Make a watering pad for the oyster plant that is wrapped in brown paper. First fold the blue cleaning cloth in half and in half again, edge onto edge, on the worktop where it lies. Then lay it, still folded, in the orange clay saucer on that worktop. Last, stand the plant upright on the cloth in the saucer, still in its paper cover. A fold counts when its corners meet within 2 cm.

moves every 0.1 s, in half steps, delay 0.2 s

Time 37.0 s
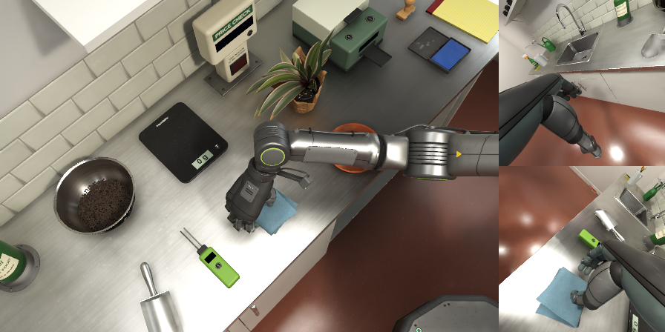C564 R484762342513598514436519426047t518524648i525588649m505588649r485589645l468591630e575712353 L477723185500600500600500498114t518513647i525376648m505376649r485375645l467377622e569717163

R503528500
R503524500
hold
hold
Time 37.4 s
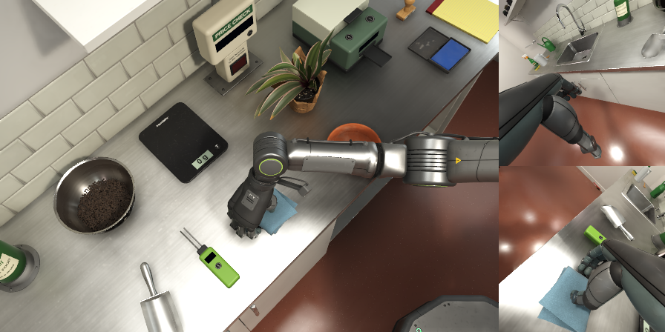C564 R485769341514598516437521426047t518524648i525588649m505588649r485589645l468591630e575713351 L477723185500600500600500498114t518513647i525376648m505376649r485375645l467377622e569717163

hold
hold
Rt500502500i500500501m500498499r500498500l500499500
Rt500505500i500496501m500494500r500495500l500496500
Ri500496500m500495500r500495500
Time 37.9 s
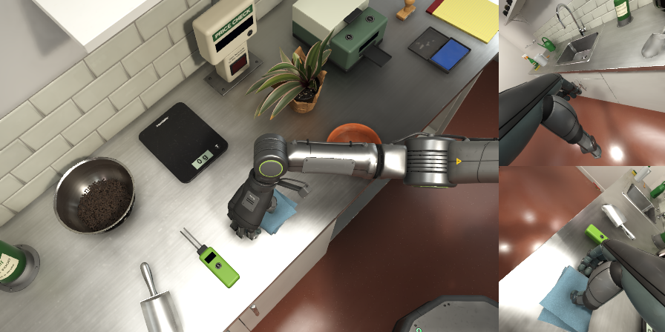C564 R485770341513598515436520426046t518523648i525587649m505587649r485589645l468591630e575713351 L477723184500600500600500498114t518513647i525376648m505376649r485375645l467377622e569717163

Rt500505500i500494500m500495500r500494500l500496500
Rt500504500i500494500m500495500r500494500l500496500
Rt500504500i500495500m500495500r500494500l500496500
Rt500505500i500494500m500495500r500494500l500495500
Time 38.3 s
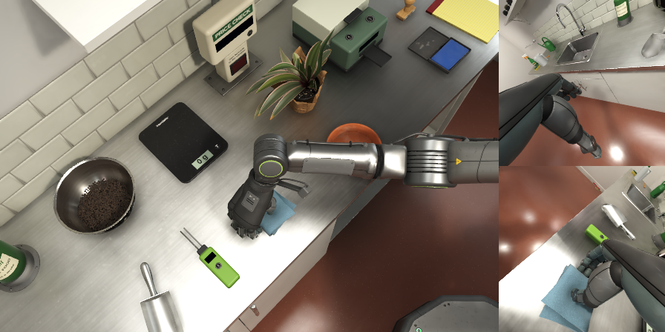C564 R484770341513598515436520426036t518528648i525582649m505581649r485582645l468586630e575713350 L477723184500600500600500498114t518513647i525376648m505376649r485375645l467377622e569717163

Rt500505500i500494500m500495500r500494500l500495500
Rt500506500i500495500m500495500r500494500l500495500
Rt500506500i500494500m500495500r500494500l500495500
Rt500507500i500494500m500495500r500494500l500495500
